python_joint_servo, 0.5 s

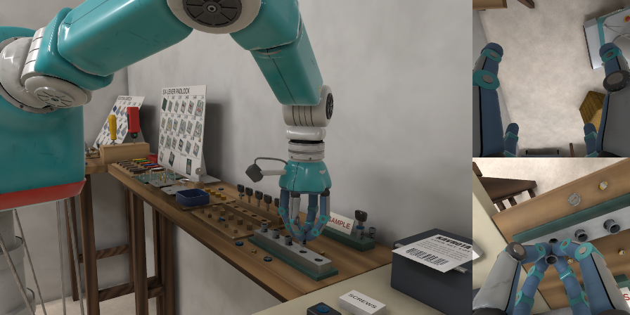R joints 66 110 -91 113 98 -60 9, 311 -545 53, -2 0 -100, 99 10 -2, 8, tips 0 -10 122, 11 0 122, 0 11 123, -10 0 123. L joints 70 126 -63 123 -64 87 -49, 269 502 238, 0 0 -100, 42 -91 0, 126, tips 0 73 123, 73 0 123, 0 -73 123, -73 0 123. Torso joints 403. Base. Camera -240 -864 294, 75 64 -18, 65 -76 0
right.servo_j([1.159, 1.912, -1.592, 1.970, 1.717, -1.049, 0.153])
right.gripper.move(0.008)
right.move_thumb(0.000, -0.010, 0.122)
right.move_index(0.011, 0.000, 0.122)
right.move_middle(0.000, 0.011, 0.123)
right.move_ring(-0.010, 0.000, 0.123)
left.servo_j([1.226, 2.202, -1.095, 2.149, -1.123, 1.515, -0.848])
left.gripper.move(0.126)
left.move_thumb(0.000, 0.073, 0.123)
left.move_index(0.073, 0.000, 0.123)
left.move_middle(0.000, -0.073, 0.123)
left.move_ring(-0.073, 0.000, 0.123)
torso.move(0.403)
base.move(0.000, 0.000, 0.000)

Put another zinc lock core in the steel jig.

right.servo_j([1.146, 1.902, -1.598, 1.974, 1.689, -1.016, 0.175])
right.gripper.move(0.000)
right.move_thumb(0.000, -0.005, 0.120)
right.move_index(0.003, -0.002, 0.118)
right.move_middle(-0.001, 0.003, 0.119)
right.move_ring(-0.001, -0.002, 0.119)
left.move_index(0.072, 0.000, 0.123)
